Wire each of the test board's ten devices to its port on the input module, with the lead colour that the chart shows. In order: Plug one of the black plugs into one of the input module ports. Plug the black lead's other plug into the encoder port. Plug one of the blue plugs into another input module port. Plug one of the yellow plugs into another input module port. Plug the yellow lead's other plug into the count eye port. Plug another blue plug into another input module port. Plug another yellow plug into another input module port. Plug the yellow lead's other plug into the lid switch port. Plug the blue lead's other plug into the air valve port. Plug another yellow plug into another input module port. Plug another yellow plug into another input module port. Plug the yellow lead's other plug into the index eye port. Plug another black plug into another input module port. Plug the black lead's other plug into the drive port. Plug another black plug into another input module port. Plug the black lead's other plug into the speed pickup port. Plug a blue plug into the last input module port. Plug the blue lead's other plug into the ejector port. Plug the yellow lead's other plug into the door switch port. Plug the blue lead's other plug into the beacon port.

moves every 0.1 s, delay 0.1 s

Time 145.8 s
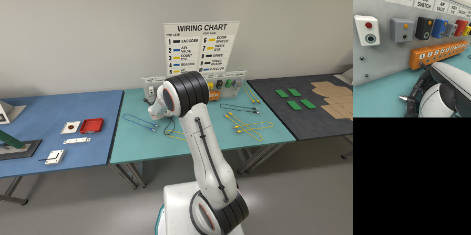C549 R477688422469590530569500572001t525549654i526580657m509562596r486558586l470557578e510554315 E492549

Ri501497499r499501499
Rt500503499l500501499
Ri501496498m500500498r500501498
R501499499m500500497r500501497l500501498
R501495499500501500500r500501497l500501498
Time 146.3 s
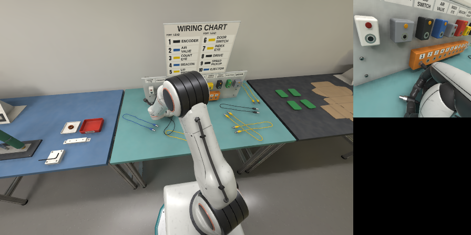C549 R477688422469590530569500572001t525549654i526580657m509563595r486559585l470558577e510554315 E492549

R500489498500502500500
R500483498500506500500t500502499i500498499m500500501r500501500l501500500
R502481497500512500500m500500502r500500502l501499502
R502480497500516500500
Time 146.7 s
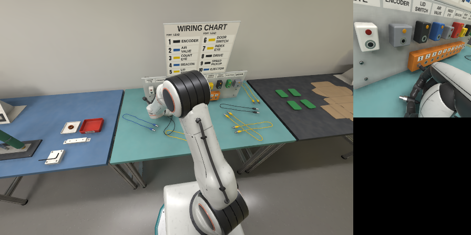C549 R477683421471590532575500567001t525549654i526580657m509563594r486560583l469558575e510552312 E492549

R501481496500517500500m500500502r500499502
R501481496500517500500i500497499
R501481496499517500500t500503499
R501481496499517500500i501496498m500500499r500501499l500500499
